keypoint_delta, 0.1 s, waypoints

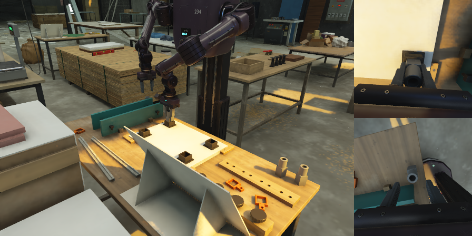R -185 498 1512, 0 100 -1, 82 0 57, 56. L -35 561 1228, 0 100 0, -67 0 74, 29. Base. Camera 625, 0 42 91, 100 -1 0

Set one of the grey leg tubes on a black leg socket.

R500500499499500502499501502 L500501500484499519517499482 B500500500
